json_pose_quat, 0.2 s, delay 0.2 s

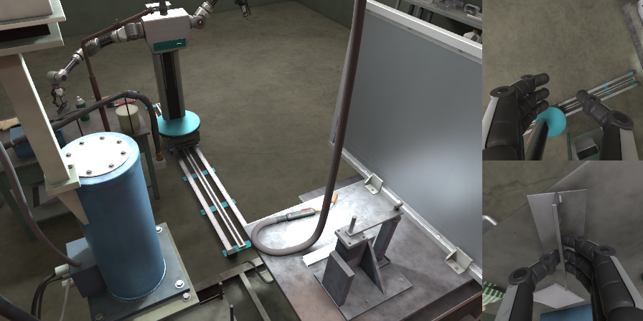R 154 -908 36, 22 -10 -97, 40 92 0, 0, tips 0 -8 144, 23 7 146, 0 8 146, -23 8 146. L 393 542 603, 13 31 -94, 90 -44 -2, 39, tips 0 29 145, 23 -28 147, 0 -27 146, -23 -28 147. Base. Camera 2892 -598 1528, -70 31 -65, 40 92 0
{"right": {"position": [0.154, -0.908, 0.036], "rotation": [0.120, 0.205, 0.971, -0.026], "gripper": 0.000, "thumb": [0.000, -0.008, 0.144], "index": [0.023, 0.007, 0.146], "middle": [0.000, 0.008, 0.146], "ring": [-0.023, 0.008, 0.146]}, "left": {"position": [0.393, 0.542, 0.603], "rotation": [0.098, -0.838, -0.520, -0.136], "gripper": 0.039, "thumb": [0.000, 0.029, 0.145], "index": [0.023, -0.028, 0.147], "middle": [0.000, -0.027, 0.146], "ring": [-0.023, -0.028, 0.147]}, "base": [0.000, 0.000, 0.000]}

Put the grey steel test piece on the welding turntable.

{"right": {"position": [0.149, -0.901, 0.049], "rotation": [0.120, 0.205, 0.971, -0.027], "thumb": [0.000, 0.020, 0.125], "index": [0.023, -0.009, 0.138], "middle": [0.000, -0.009, 0.138], "ring": [-0.023, -0.009, 0.138]}, "left": {"position": [0.392, 0.542, 0.603], "thumb": [0.000, 0.030, 0.145]}}
